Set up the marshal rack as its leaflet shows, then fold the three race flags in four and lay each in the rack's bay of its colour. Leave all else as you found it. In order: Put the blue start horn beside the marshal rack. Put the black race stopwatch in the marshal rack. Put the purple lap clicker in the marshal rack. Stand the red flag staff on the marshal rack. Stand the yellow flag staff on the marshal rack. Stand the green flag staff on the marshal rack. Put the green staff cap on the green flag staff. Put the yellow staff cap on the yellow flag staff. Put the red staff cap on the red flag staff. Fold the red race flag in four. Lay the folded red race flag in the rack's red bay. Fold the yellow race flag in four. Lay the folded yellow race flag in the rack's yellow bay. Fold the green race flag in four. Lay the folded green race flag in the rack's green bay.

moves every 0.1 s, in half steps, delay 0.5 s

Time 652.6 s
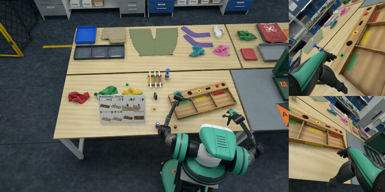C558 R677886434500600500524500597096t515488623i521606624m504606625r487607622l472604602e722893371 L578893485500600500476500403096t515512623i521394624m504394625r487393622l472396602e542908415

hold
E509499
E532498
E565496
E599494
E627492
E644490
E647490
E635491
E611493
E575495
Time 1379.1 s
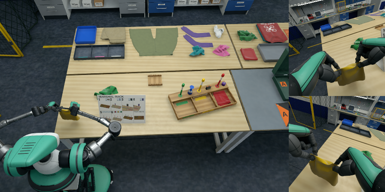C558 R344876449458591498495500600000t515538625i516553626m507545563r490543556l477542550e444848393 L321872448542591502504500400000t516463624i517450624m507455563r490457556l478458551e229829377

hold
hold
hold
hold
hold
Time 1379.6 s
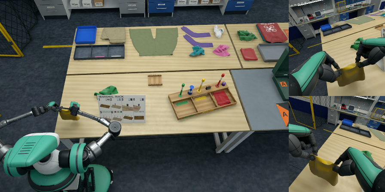C558 R344876449458591498495500600000t515538625i516553626m507545563r490543556l477542550e444848393 L321872448542591502504500400000t516463624i517450624m507455563r490457556l478458551e229829377

hold
hold
hold
R500484502504502500500 L502476500506496500500e500486498
R502468502510504500500e502484500 L502452502514494501500e500480496
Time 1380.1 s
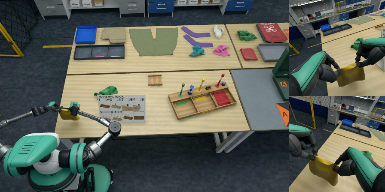C558 R344876449458591498495500600000t515538625i516553626m507545563r490543556l477542550e444848393 L321872448542591502504500400000t516463624i517450624m507455563r490457556l478458551e229829377

R502458502512506501500 L504440502518492501500e500480496
R502456502512506501500 L504440502518492501500e502482498
R498462504508504504500 L504446500514494507500i507532480e506480502
R498462506508504508500 L506440504512496511500e512472507
R498466504505504512500 L510442506509496512500e519468513
R498466502505502512500i504480492 L510446504507496512500t505464481i507532480
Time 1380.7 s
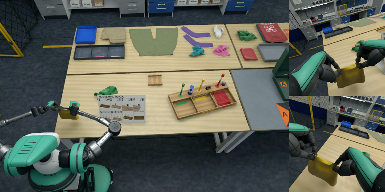C558 R344872450458591503497496600000t515538625i516553626m507545563r490543556l477542550e444847393 L322866449542590508507506400000t516463624i517450624m507455563r490457556l478458551e229827377

R498474500504502508500t501513495i502489496m500499503r500499502l501500501 L508462502506498508500
Rt501496498i500506499m500498507r500498506l501499503
Rt500485499i498521501m500499507r501497507l501498508
Rt500482499i499521499m500500506r500498507l501498505 L498498500
Rm499501504
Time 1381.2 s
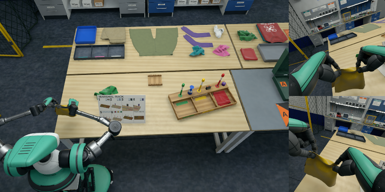C558 R343862451452587510502489599000t515538625i516553626m507545563r490543556l477542550e444844393 L323852450535591520511518402000t515463624i517450624m507455563r490457556l478458551e231821378

Rt500494500i500504499r500500502l500500502
Rm500500503r500500502
R506498500500500502500m500500502 L500500500
R528496499500500510500l501500501
R552492499497502520500m500500501
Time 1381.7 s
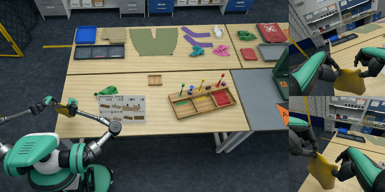C558 R343860451450586512503488599018t515524624i515571626m507544571r490540564l479539557e445844393 L323849450533592522511519403000t515463624i517450624m507455563r490457556l478458551e233818379

R570490497495502524500
R572490495493502526500
R572490495495502526500
R564492497495502524500
R542494498
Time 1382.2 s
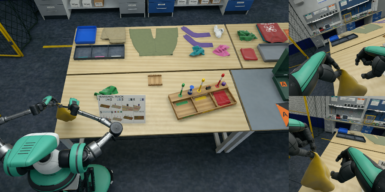C558 R346859451447584512503489599022t515521624i515573625m506544574r490540566l479539559e447844391 L323849450533592522511519403000t515463624i517450624m507455563r490457556l478458551e233818379

R516498501498500506500
hold
hold
hold
hold
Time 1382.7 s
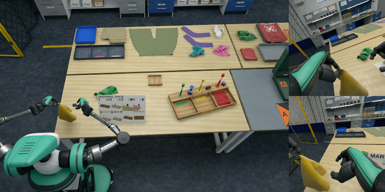C558 R363857450430571509507494600022t515521624i515573625m506544575r490540566l479539559e461844372 L324849450533592522511519403000t515463624i517450624m507455563r490457556l478458551e233818379

hold
hold
hold
hold
hold
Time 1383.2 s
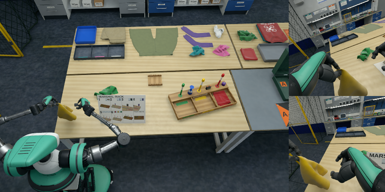C558 R364857450430570509507495600022t515521624i515573625m506544575r490540566l479539559e462844370 L324849450533592522511519403000t515463624i517450624m507455563r490457556l478458551e233818379

hold
hold
hold
hold
hold
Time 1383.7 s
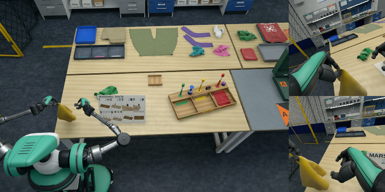C558 R364857450430570509507495600022t515521624i515573625m506544575r490540566l479539559e462844370 L324849450533592522511519403000t515463624i517450624m507455563r490457556l478458551e233818379

hold
hold
hold
hold
hold
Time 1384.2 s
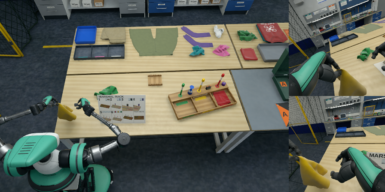C558 R364857450430570509507495600022t515521624i515573625m506544575r490540566l479539559e462844370 L324849450533592522511519403000t515463624i517450624m507455563r490457556l478458551e233818379

hold
hold
hold
hold
hold
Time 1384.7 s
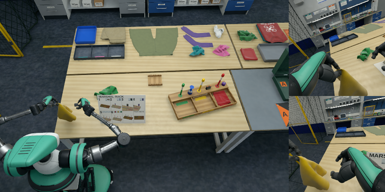C558 R364857450430570509507495600022t515521624i515573625m506544575r490540566l479539559e462844370 L324849450533592522511519403000t515463624i517450624m507455563r490457556l478458551e233818379

hold
hold
hold
hold
hold
B499500500
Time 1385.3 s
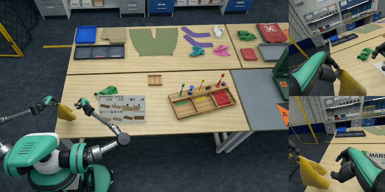C558 R364857450430570509507495600022t515521624i515573625m506544575r490540566l479539559e462844370 L324849450533592522511519403000t515463624i517450624m507455563r490457556l478458551e233818379

B491502500
B477504500
B461507501
B450509501
B444511501
B445511501
